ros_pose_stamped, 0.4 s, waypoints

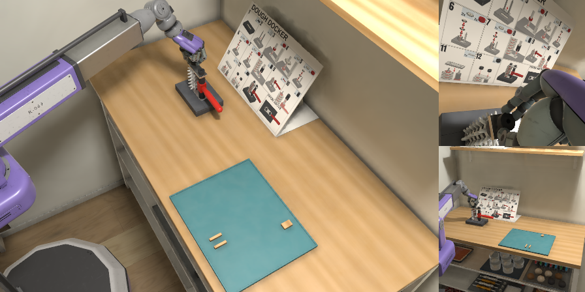R 823 -31 164, -1 0 -100, 57 -83 -1, 17, tips 14 30 122, 24 62 123, 6 62 123, -8 28 65, -17 31 57. Base. Camera 27 -942 1172, 45 44 -78, 70 -71 0
pose: {position: {x: 0.8231, y: -0.0312, z: 0.1638}, orientation: {x: -0.955, y: -0.296, z: 0.003, w: 0.002}}
gripper: {position: 0.0170}
thumb: {thumb_x: 0.0138, thumb_y: 0.0302, thumb_z: 0.1219}
index: {index_x: 0.0244, index_y: 0.0620, index_z: 0.1225}
middle: {middle_x: 0.0064, middle_y: 0.0624, middle_z: 0.1225}
ring: {ring_x: -0.0079, ring_y: 0.0283, ring_z: 0.0649}
little: {little_x: -0.0166, little_y: 0.0307, little_z: 0.0566}
base: {forward: 0.0000, left: 0.0000, turn_left: 0.000}

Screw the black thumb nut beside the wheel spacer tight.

pose: {position: {x: 0.8240, y: -0.0307, z: 0.1638}, orientation: {x: -1.000, y: 0.022, z: 0.005, w: -0.003}}
gripper: {position: 0.0025}
thumb: {thumb_x: 0.0177, thumb_y: 0.0431, thumb_z: 0.1179}
index: {index_x: 0.0230, index_y: 0.0553, index_z: 0.1208}
middle: {middle_x: 0.0061, middle_y: 0.0563, middle_z: 0.1201}
ring: {ring_x: -0.0079, ring_y: 0.0291, ring_z: 0.0630}
little: {little_x: -0.0161, little_y: 0.0307, little_z: 0.0574}
base: {forward: 0.0002, left: 0.0000, turn_left: 0.000}
